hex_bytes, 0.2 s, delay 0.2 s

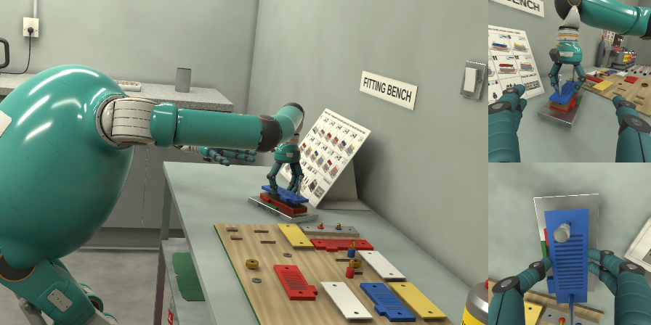R 177 514 1795, 1 100 -2, 80 1 60, 51, tips 0 -35 146, 12 34 147, -12 34 147. L 32 454 1879, 84 8 -54, -54 0 -84, 126, tips 0 75 145, 12 -74 147, -12 -74 147. Base. Camera 583, 3 24 97, 99 -11 0

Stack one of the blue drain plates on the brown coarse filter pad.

80180282D800800800B67800800800800800800800800800800800800800800800000800800800800800800800800800800800800
